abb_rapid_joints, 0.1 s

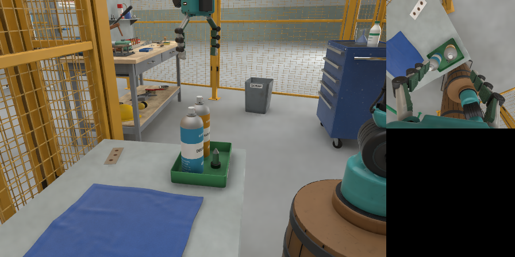R joints -33 3 88 0 90 33, 644 239 1143, 0 0 -100, 0 -100 0, 100. Camera -43 709 1252, 78 -50 -38, -55 -83 -2
MoveAbsJ [-32.9,2.6,87.9,-0.1,90.0,32.9], vmax, fine, tool0;
g_MoveTo 100.5;

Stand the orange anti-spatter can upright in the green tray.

Stop;
